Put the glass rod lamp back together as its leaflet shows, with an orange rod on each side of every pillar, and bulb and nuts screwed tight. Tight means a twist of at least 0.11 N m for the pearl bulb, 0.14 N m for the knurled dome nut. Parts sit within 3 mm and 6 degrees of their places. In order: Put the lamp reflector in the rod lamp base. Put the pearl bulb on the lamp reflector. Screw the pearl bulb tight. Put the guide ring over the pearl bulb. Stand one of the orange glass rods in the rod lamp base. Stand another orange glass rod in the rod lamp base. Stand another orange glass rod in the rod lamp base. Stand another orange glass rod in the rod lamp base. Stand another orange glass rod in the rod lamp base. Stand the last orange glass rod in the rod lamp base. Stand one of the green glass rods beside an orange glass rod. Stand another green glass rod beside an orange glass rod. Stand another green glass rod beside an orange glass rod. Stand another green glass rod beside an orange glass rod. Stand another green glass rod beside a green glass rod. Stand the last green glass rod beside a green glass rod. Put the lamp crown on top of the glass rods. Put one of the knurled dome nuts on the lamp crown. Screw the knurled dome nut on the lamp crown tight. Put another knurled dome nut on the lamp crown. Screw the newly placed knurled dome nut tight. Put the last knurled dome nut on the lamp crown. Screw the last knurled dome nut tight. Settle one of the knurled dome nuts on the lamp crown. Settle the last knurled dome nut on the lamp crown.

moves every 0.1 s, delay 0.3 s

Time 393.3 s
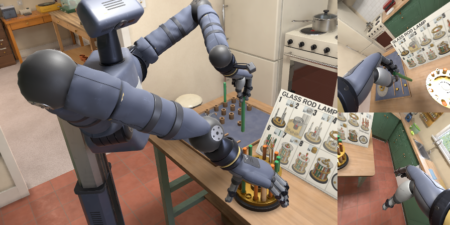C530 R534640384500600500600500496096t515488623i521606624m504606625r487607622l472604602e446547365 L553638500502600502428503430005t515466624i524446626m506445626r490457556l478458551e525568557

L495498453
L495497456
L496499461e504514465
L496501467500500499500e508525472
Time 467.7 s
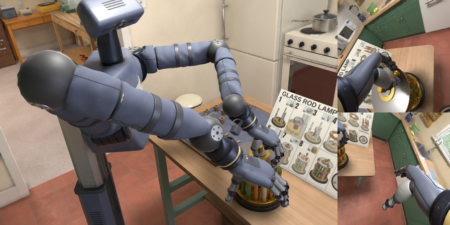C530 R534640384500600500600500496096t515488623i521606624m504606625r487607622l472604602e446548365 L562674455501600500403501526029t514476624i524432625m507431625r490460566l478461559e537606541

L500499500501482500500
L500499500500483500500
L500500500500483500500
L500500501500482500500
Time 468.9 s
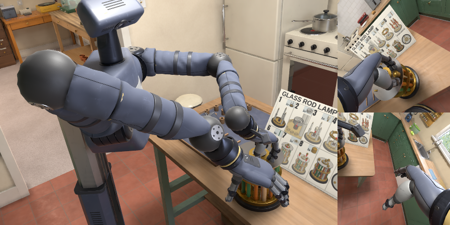C530 R534640384500600500600500496096t515488623i521606624m504606625r487607622l472604602e446548365 L562673455500600500414501449029t514476624i524432625m507431625r490460566l478461559e535614521

L500501500500484500500e496500487
L499500501500486500500
L500500501500488500500
L500500500500490500500
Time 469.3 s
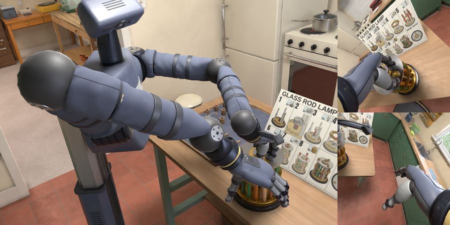C530 R534640384500600500600500496096t515488623i521606624m504606625r487607622l472604602e446548365 L562674455500600500431500428029t514476624i524432625m507431625r490460566l478461559e533616515

L500499500500493500500
L500499500500496500500
hold
hold
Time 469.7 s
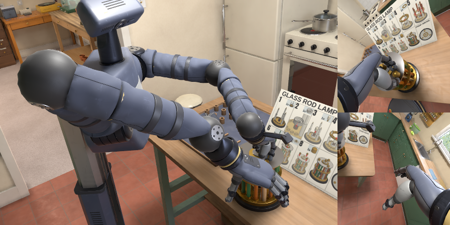C530 R534640384500600500600500496096t515488623i521606624m504606625r487607622l472604602e446548364 L561673455500600500442500418029t514476624i524432625m507431625r490460566l478461559e532616512

hold
Lt501496500i500504500m500505500
hold
Li500504500
Lt500497500i500504500m500505500
Lt500497500i500504500m500505500
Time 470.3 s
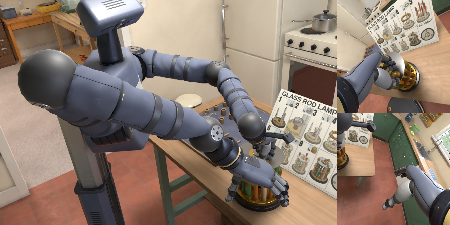C530 R534640384500600500600500496096t515488623i521606624m504606625r487607622l472604602e446548364 L562673455500600500443500418026t515474624i524433625m507433625r490460566l478461559e532616512

Li500504500
Lt500502500i500504500m500505500
Li500502500m499500500
Lt500494499m499502499
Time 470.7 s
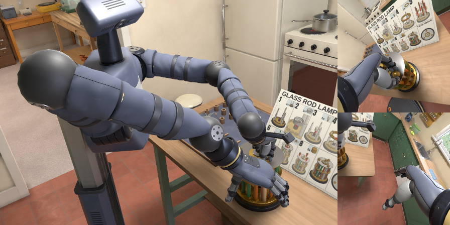C530 R534640384500600500600500496096t515488623i521606624m504606625r487607622l472604602e446548364 L562673455500600500443500418018t515471624i524438625m507438625r490460566l478461559e532616512

Lt501488497i499503498m499504497r500500497l501500498
Lt501486497i499504498m500506497
Lt501491498m500504498r500500497l501500497
Li499505499m500505499r500500497
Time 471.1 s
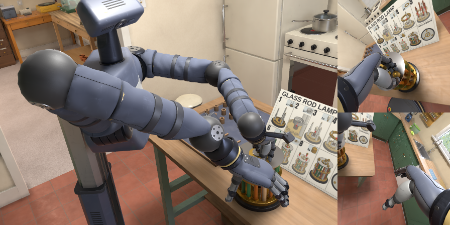C530 R534640384500600500600500496096t515488623i521606624m504606625r487607622l472604602e446548364 L562673455500600500443500418017t515472624i524440625m506440625r490460566l478461559e532616512

L500500500500501500500l500500498
L500500500500504500500t501491498r500500497l500500498
L500500500500507500500
L500500500500509500500r500499497l500499498
L500500500500512500500
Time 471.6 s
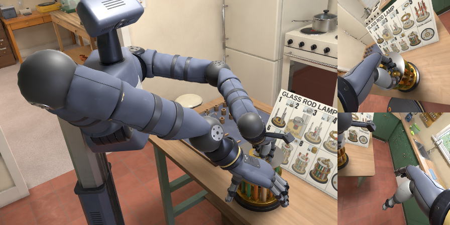C530 R534640384500600500600500496096t515488623i521606624m504606625r487607622l472604602e446548364 L562673455500600500442500418015t515470624i524440625m506440625r490460561l479461556e532616512

L501500500500514500500t499491498m500504498r500499497l500499498
L501500501500516500500
L500500501500517500500
L500500500500517500500r500499499l500499499
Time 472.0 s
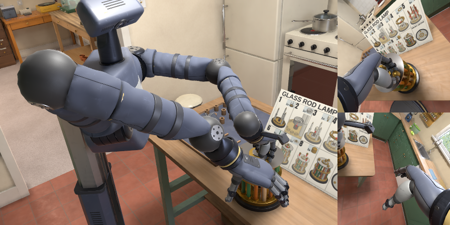C530 R534640384500600500600500496096t515488623i521606624m504606625r487607622l472604602e446548364 L562673455500600500430500429015t516470624i523440625m506441625r490459558l479460553e534615516

L500500500500517500500e503501515
L500500501500517500500
L500501501500517500500r499499499
L500500500500517500500e503499516
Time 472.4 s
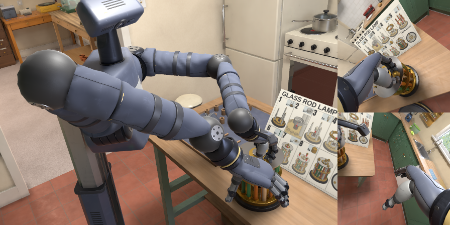C530 R534640384500600500600500496096t515488623i521606624m504606625r487607622l472604602e446548364 L562673455500600500416500446015t515470624i523440625m506441625r490459557l478459552e535613520

Re499502500 L500500500500518500500l500500499
L501500500500518500500r500499500
L501500500500517500500
L500499500499517500500t500490497r500499500
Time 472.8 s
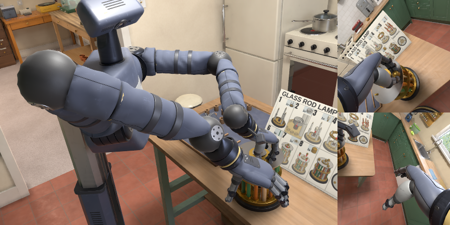C530 R534640384500600500600500496096t515488623i521606624m504606625r487607622l472604602e446548365 L562673455500600500405500469015t515470624i523440625m506441625r490458556l478458551e536613527

L500499500499517500500t500488497i499505498m500505498
L500500500500517500500
L500500500500517500500
L500499501500517500500t499491498i500504499m500504499
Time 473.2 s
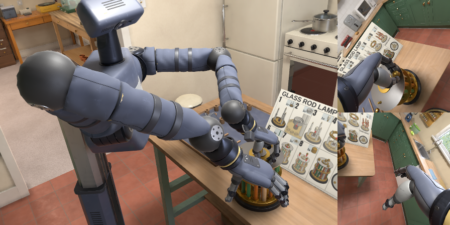C530 R534640384500600500600500496096t515488623i521606624m504606625r487607622l472604602e446548364 L562673455500600500400500499015t515470624i523440625m506441625r490457556l478458551e537610535

L500499501500517500500
L500500501500518500500t499491497m500504498
L500500501499518500500t499489496i499506498m500505497
L500500501499517500500t499488496m500506497
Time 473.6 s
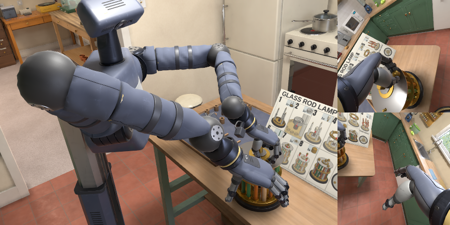C530 R534640384500600500600500496096t515488623i521606624m504606625r487607622l472604602e446548364 L562673455500600500403500525015t515470624i524439625m506440625r490457556l478458551e536609541

L500500500500517500500t499487496i498507498
L500499500500517500500
L500499500500517500500
L501499500500517500500
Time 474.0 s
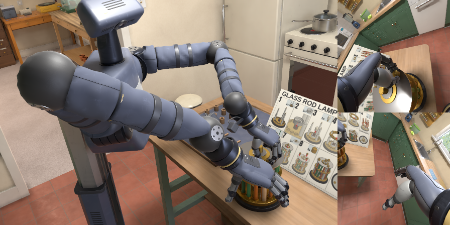C530 R534640384500600500600500496096t515488623i521606624m504606625r487607622l472604602e446548364 L562673455500600500413500549014t515469624i524440625m506440625r490457556l478458551e536608547

L500499500500517501500
L500499500500517501500
L500499500499517500500
L500499500499517500500
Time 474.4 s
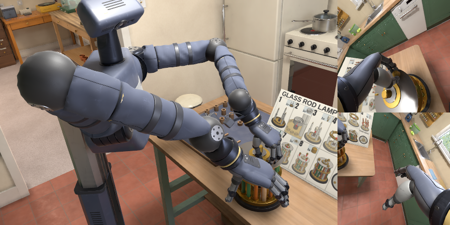C530 R534640384500600500600500496096t515488623i521606624m504606625r487607622l472604602e446548364 L562673455500600500426500568014t515469624i524440625m506440625r490457556l478458551e536607550

L500500500500517500500
L500500500500515500500t500490497i499505498m500505498
L501499500500512500500t500491498
L500499500500509500500
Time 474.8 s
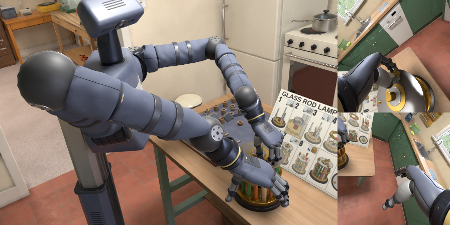C530 R534640384500600500600500496096t515488623i521606624m504606625r487607622l472604602e446548364 L562673455500600500449500586014t515469624i524440625m506440625r490457556l478458551e535606552

L500499500500507500500t499490497
L500499500500504500500t499491498i499504499m500504499
hold
hold
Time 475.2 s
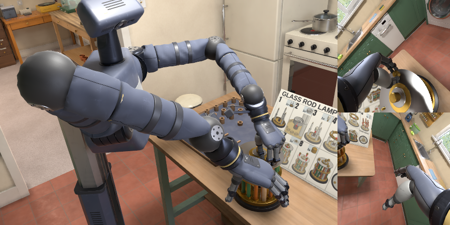C530 R534640384500600500600500496096t515488623i521606624m504606625r487607622l472604602e446548364 L562673455500600500464500593015t515470624i524440625m506441625r490457556l478458551e535606553

Lm500504498
hold
Lt500495499i500502499m500502499
Lt500499500i500499500m500500501
Lt500501500i500498500m500498500
Lt500503500i500497500m500497500
Lt500504500i500496500m500496500
Lt500506500i500494500m500492500r500501502l500501501
Lt500503500r500500504l501502505
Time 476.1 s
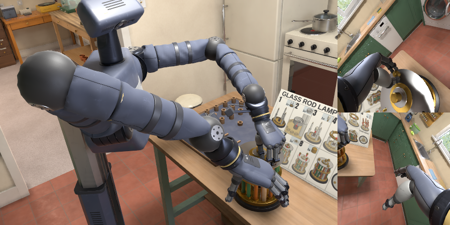C530 R534640384500600500600500496096t515488623i521606624m504606625r487607622l472604602e446548364 L562673455500600500466500594018t515472625i524438625m506439626r490457556l478458551e535606553

Lt500501500r500501504l500501504
Lr500503504l501502504
Lr500503504l501501504
Lr500501504l501501504
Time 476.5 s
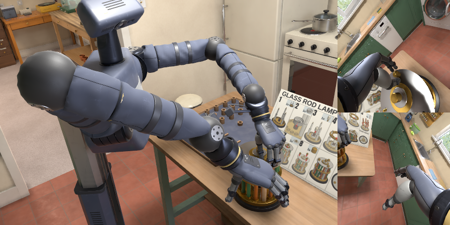C530 R534640384500600500600500496096t515488623i521606624m504606625r487607622l472604602e446548364 L562673455500600500466500594029t515476625i524433625m506433626r490457558l478459552e535606553

Lr500500504l500499503
Lr500500502l500500502
Lr500500502
hold
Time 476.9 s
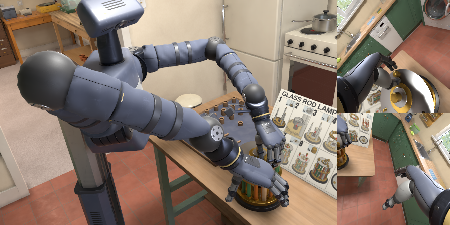C530 R534640384500600500600500496096t515488623i521606624m504606625r487607622l472604602e446548364 L562673455500600500466500594030t515476625i524432625m506431626r490460564l479461558e535607553

L500500500500499500500
L500500500500497500500
L500500500500494500500
L500500500500491500500
L500500500500488500500
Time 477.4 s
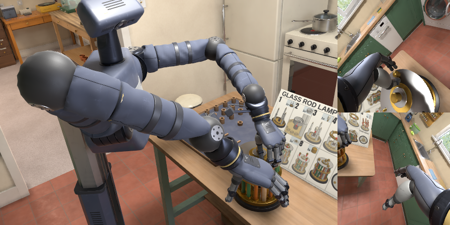C530 R534640384500600500600500496096t515488623i521606624m504606625r487607622l472604602e446548364 L562673455500600500466500594030t515476625i524432625m506431626r490460566l479461559e535606553

L500500500500485500500
L500501501500484500500
L500500501500483499500
L500500500500482500500
